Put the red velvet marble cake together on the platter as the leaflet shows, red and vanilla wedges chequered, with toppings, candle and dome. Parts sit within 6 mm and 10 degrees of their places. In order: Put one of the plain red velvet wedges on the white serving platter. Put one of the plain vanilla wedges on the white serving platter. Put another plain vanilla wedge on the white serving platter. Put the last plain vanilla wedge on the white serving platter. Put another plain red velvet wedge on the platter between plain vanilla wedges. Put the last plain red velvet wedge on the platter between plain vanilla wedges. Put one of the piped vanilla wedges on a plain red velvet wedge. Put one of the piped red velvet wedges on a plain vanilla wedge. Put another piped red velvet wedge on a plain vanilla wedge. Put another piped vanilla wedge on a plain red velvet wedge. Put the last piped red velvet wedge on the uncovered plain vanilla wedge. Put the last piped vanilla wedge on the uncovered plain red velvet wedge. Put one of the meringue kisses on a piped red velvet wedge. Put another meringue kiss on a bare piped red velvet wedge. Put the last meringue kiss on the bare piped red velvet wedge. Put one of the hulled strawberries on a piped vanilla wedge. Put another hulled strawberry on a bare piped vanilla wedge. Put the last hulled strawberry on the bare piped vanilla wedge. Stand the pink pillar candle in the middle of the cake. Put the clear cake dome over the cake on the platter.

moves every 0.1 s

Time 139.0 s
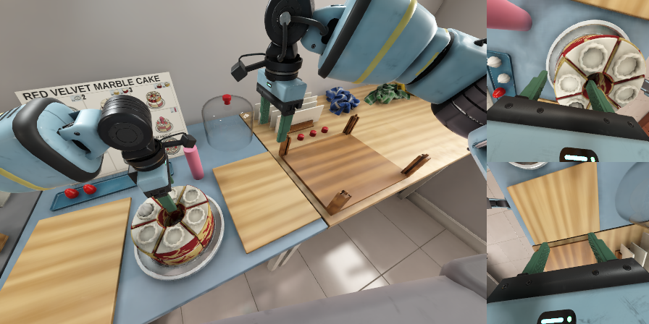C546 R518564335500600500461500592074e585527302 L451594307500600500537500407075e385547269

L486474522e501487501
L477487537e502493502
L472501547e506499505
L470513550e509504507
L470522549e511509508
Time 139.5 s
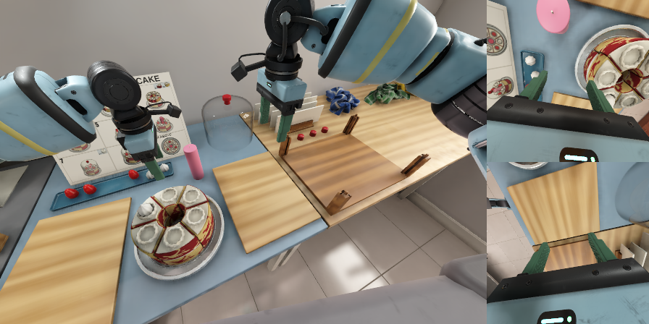C546 R518564335500600500461500592074e585527302 L439589327500600499537500407075e388545271

L471529548e515511511
L473530544e517510512
L477526538501500500500
L482519529
L489513519
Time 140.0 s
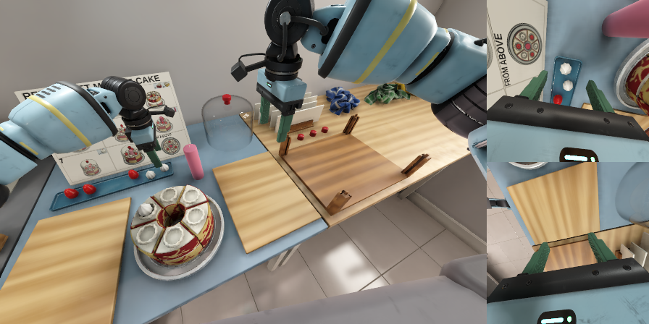C546 R518564335500600500461500592074e585526302 L425602348500600499537499407075e397549277

L495507509
L498503503
hold
hold
hold
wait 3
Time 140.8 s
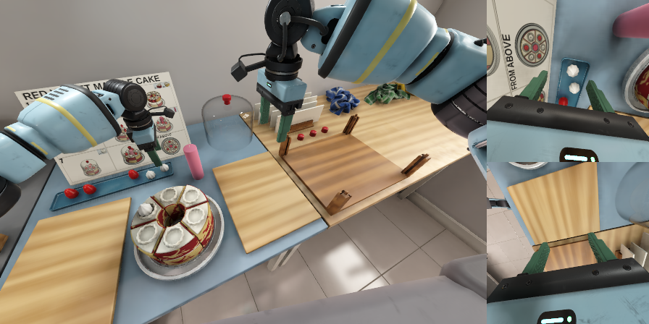C546 R518564335500600500461500592074e585527302 L424604351500600500537500407075e398550278

L504507496500500500469
L508515493
L506522494
L502525498
L500520500
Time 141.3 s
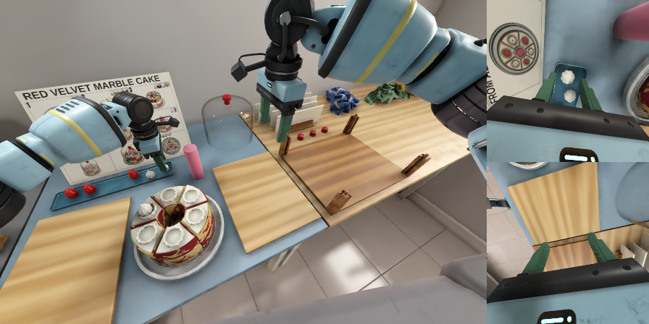C546 R518564335500600500461500592074e585527302 L426612349500600500537500407044e398554277

L500513500
L500505500
hold
hold
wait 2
L500500500500500500477
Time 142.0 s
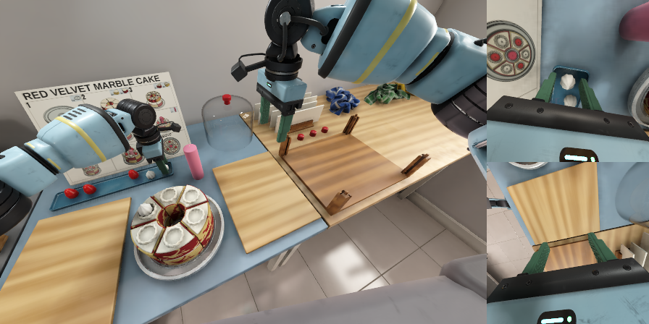C546 R518564335500600500461500592074e585527302 L426616349500600500537500407044e398556277

hold
hold
hold
hold
hold
L501493499500500500493
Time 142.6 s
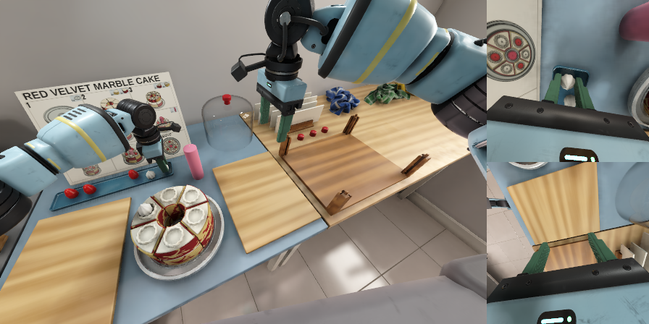C546 R518564335500600500461500592074e585527302 L426616349500600500537500407026e398556277

L503481497500500500504
L510470490e493484498
L519462479e489479496
L528461469
L533464462
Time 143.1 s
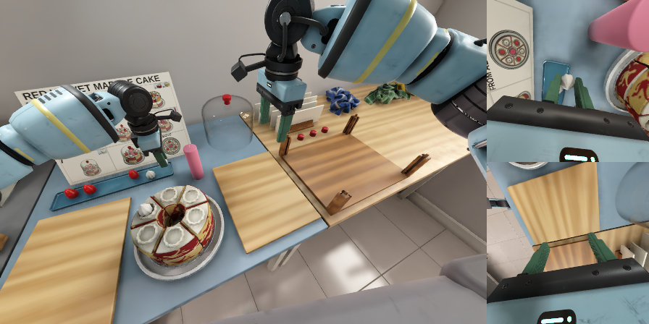C546 R518564335500600500461500592074e585527302 L434600340500600501537501407026e393548275

L536469459
L537471458
L538474457
L539477456e505487503
L537480459
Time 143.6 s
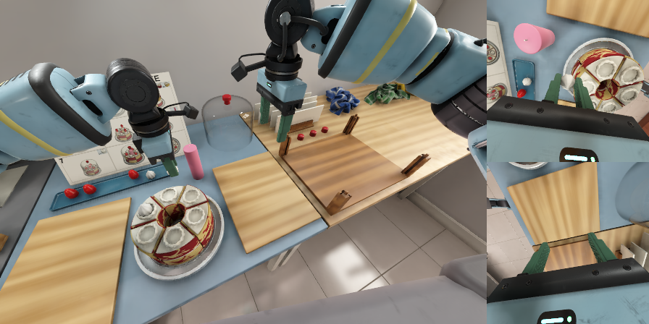C546 R518564335500600500461500592074e585527302 L454584318500600501537501407026e392543274

L533484464
L525489473
L516494482499501500500
L508497491
hold
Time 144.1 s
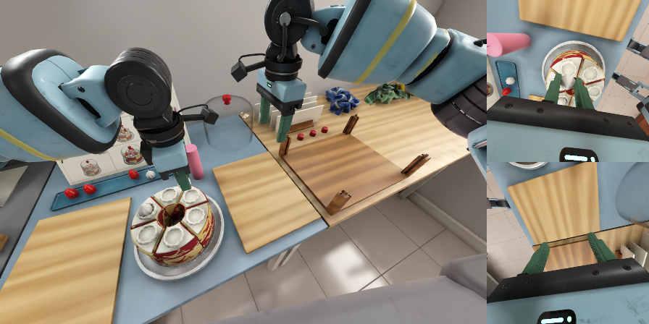C546 R518564335500600500461500592074e585527302 L466579305500600500536500407026e396540277

hold
L500500500
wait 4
L500512500
L500523500
L499527500
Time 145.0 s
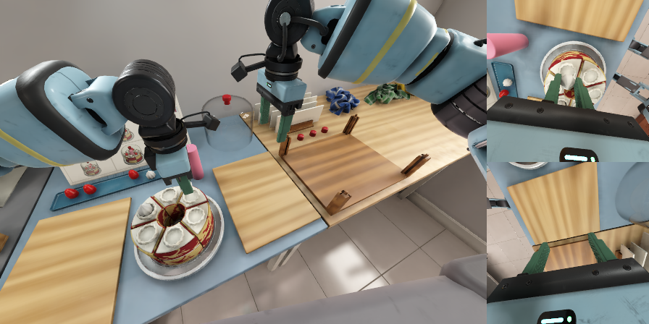C546 R518564335500600500461500592074e585527302 L466582305500600500536500407026e396543277

L499524500
L500517500
L501509500
L500504500
hold
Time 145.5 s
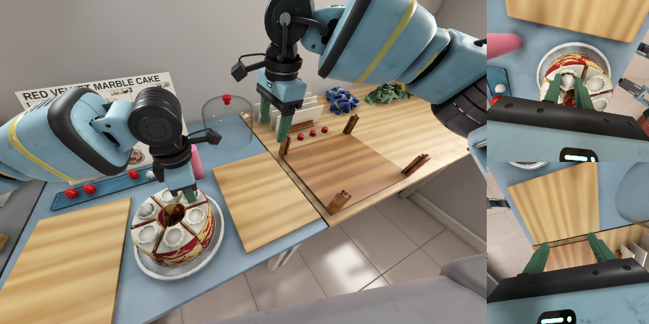C546 R518564335500600500461500592074e585527302 L466592305500600500536500407026e395547277

hold
hold
hold
L500501500500499500518
hold
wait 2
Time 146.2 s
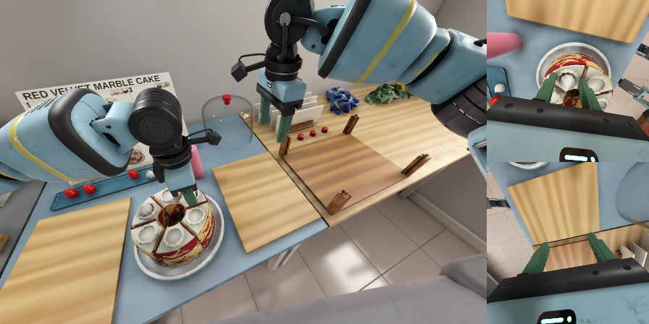C546 R518564335500600500461500592074e585527302 L466592305500600500537500407044e395547276

L499493500
L499481500
L496473503e501481500
L491471507e498482498
L480480514e493490495
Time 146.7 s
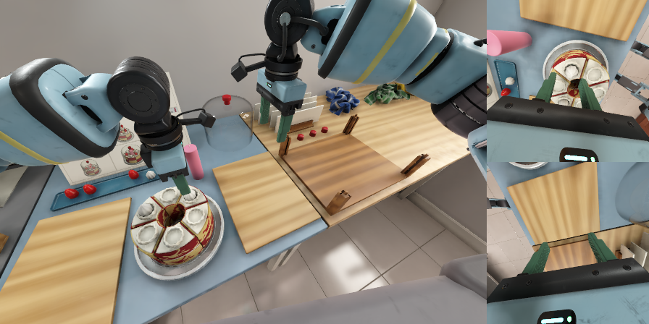C546 R518564335500600500461500592074e585527302 L463581307500600500537500407044e394541276

L468494523e485499490
L460509529e484505489
L457518531
L456525532
L457527531
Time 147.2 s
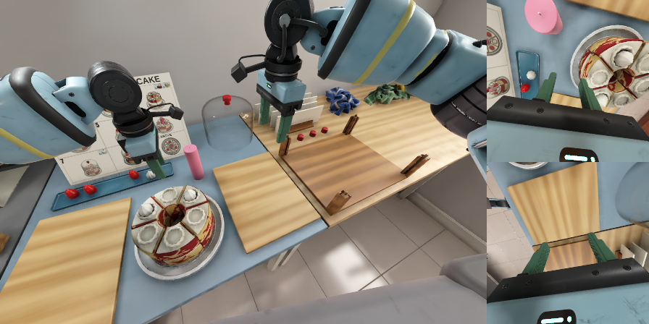C546 R518565335500600500461500592074e585527302 L441589323500600499537499407044e387545271

L456528531
L456528532
L460526529
L467522524
L476516518
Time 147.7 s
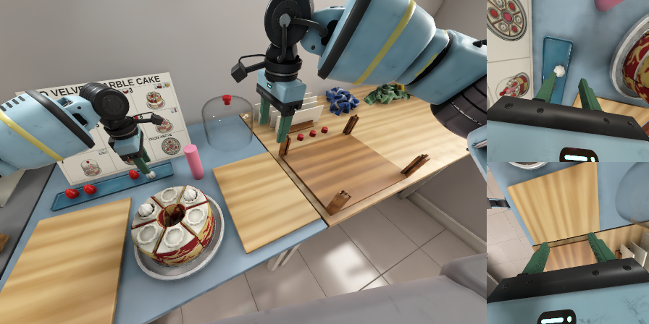C546 R518565335500600500461500592074e585527302 L419602338500600499537499407044e385551269

L486510512
L493505506
L498502502
hold
hold
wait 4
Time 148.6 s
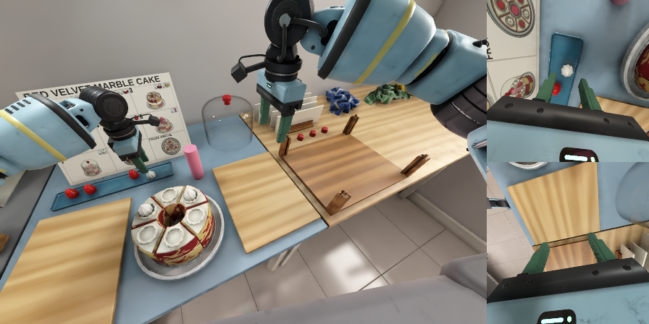C546 R518565335500600500461500592074e585527302 L416604340500600500537500407044e386552270

L500509501e501500502
L501518502
L501523502
L500522501
L500518500
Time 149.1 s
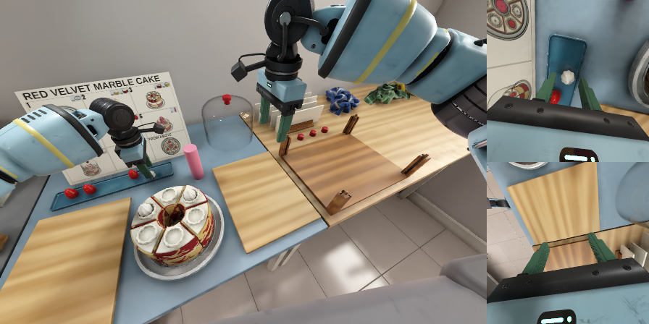C546 R518564335500600500461500592074e585527302 L417612340500600500537500407044e387555270

L500510500
L500505500
hold
hold
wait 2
L500500500500500500477
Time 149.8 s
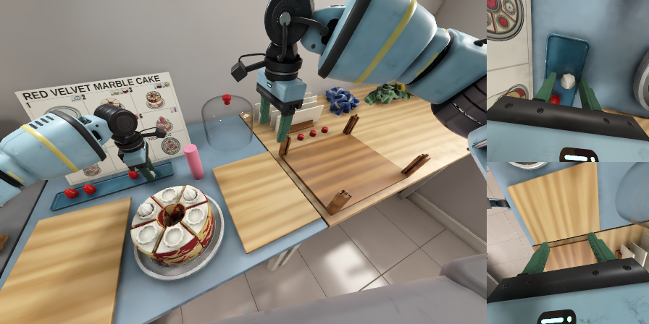C546 R518564335500600500461500592074e585527302 L417615340500600500537500407044e387556270

hold
hold
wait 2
L500500500500500500493
L501493498500500500504
L503480496
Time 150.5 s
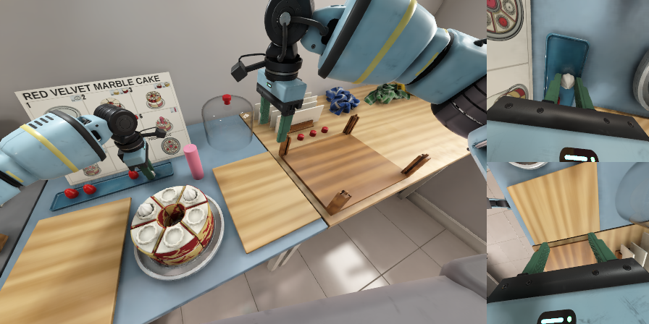C546 R518564335500600500461500592074e585527302 L417614340500600500537500407026e387556270

L509468488
L518463475
L526461464e486483489
L530464458e488483490
L532465455e491485492
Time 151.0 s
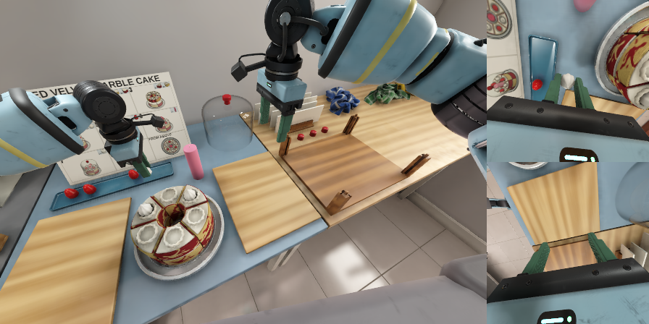C546 R518564335500600500461500592074e585527302 L427595326500600501537501407026e381548265

L533466455e496486496
L534469454e498488498
L536474452e501489501
L537482450e504490504
L538489449e509491508
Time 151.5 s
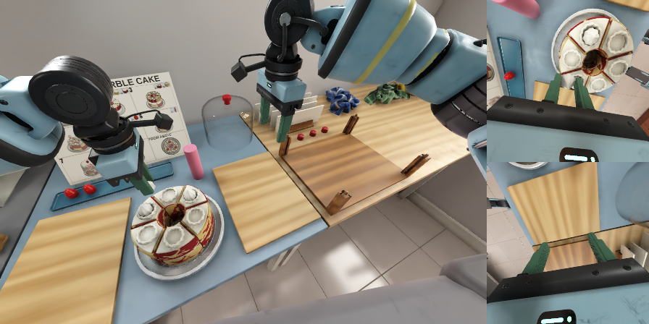C546 R518564335500600500461500592074e585527302 L446580301500600501537501407026e380541265

L536496451e511493510
L533499456
L525500467
L516500479
L508500489
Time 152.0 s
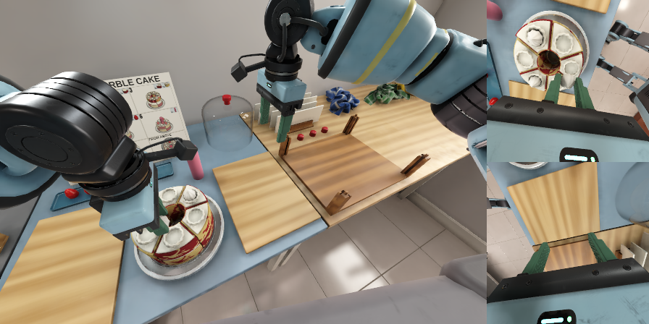C546 R518564335500600500461500592074e585527302 L461579281500600500537500407026e386539270

hold
L501500499
hold
hold
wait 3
L501512501
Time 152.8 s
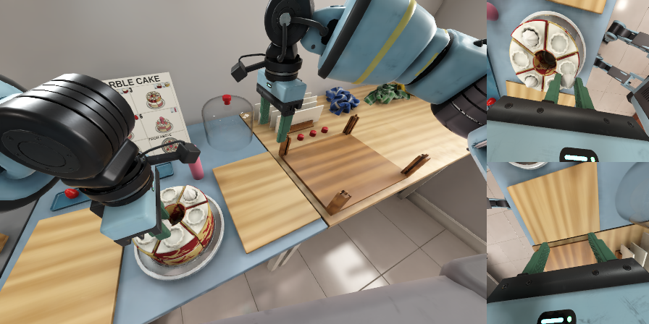C546 R518564335500600500461500592074e585527302 L462579280500600500537500407026e387538270

L501523502
L501527502
L500525501
L500517500
L500509500
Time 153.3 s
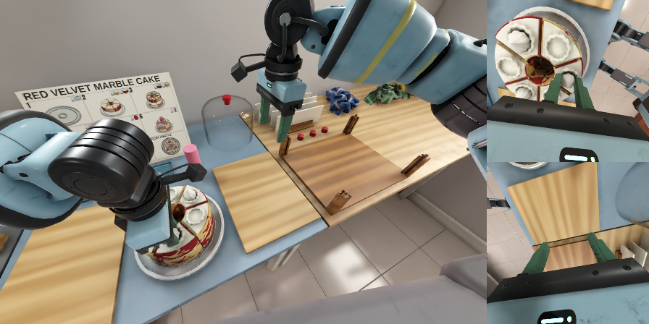C546 R518564335500600500461500592074e585527302 L462591280500600500537500407026e387546270

L500504500
L500503500
hold
hold
hold
L500500500
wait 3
L500500500500500500518
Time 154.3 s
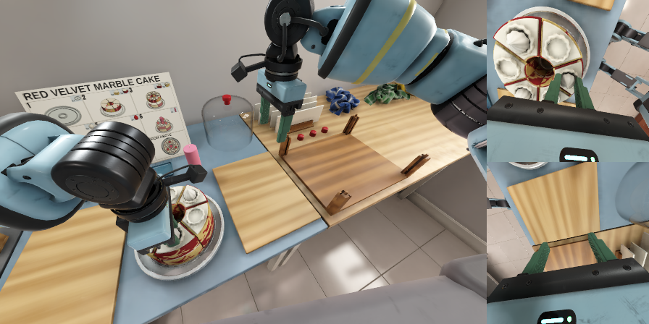C546 R518564335500600500461500592074e585527302 L462591280500600500537500407026e387546271

hold
hold
hold
L500497500
L500490501
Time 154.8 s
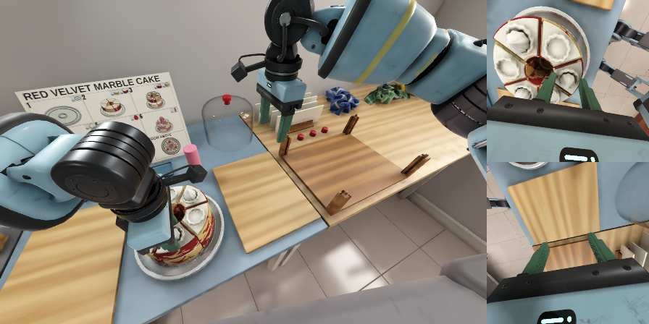C546 R518564335500600500461500592074e585527302 L462591280500600500537500407044e387546270

L500483502
L498478503
L494476506
L488480511
L480486519
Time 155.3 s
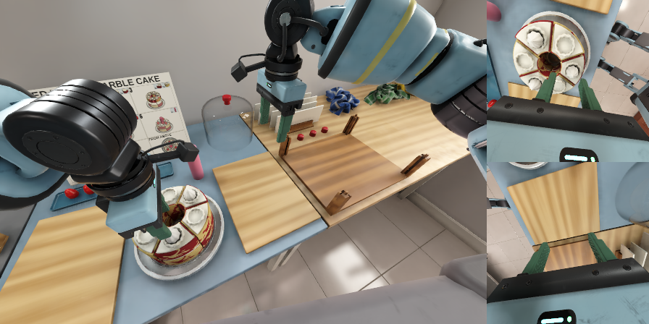C546 R518564335500600500461500592074e585527302 L460580283500600500537500407044e385540269

L468494532
L459500541
L454503545e484504484
L455507546e487504487
L455513546e491507491
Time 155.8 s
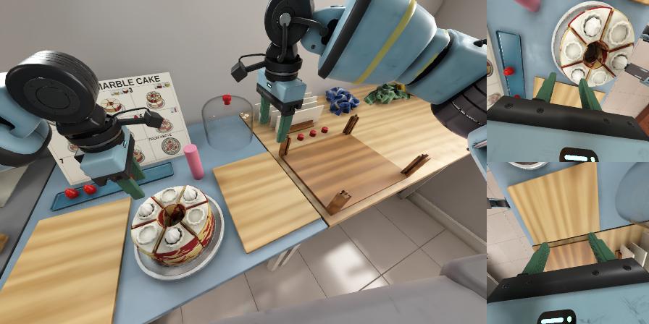C546 R518564335500600500461500592074e585527302 L441579302501600499537499407044e377542262

L457520543e496508496
L457525543e499509499
L459529542e502509502
L460530542
L462530540
